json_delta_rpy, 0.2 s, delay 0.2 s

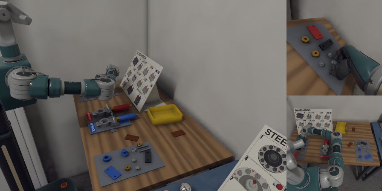R 539 136 887, 0 -1 -100, -10 99 -1, 6, tips 17 31 106, 18 61 107, 6 43 73, -10 40 65, -21 39 58. Base. Camera 51 -1087 1530, 49 74 -46, 83 -56 -1

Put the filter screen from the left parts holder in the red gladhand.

{"arm": {"position": {"x": -19.0, "y": -32.8, "z": 17.5}, "rotation": {"roll": 0.1, "pitch": -0.1, "yaw": 1.6}, "grip": 0.02, "thumb": {"thumb_x": -0.6, "thumb_y": -1.0, "thumb_z": -0.3}, "middle": {"middle_x": 0.0, "middle_y": 0.0, "middle_z": -1.0}, "ring": {"ring_x": 0.0, "ring_y": 0.0, "ring_z": -1.0}}}
